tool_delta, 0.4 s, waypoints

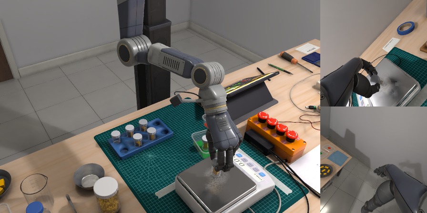R -607 283 868, 0 100 0, -83 0 -55, 96, tips 15 -12 123, 21 106 124, 4 106 125, -13 107 122, -28 104 102. L 146 617 558, 1 100 -3, -33 3 94, 24, tips 15 -28 124, 24 -66 125, 6 -68 125, -10 -42 56, -22 -42 51. Camera 1516, -1 61 79, 100 1 0

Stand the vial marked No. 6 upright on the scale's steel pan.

R500500500500500500500 L501500511500500500485t501486496i499507498m500507498r499500500l500500500
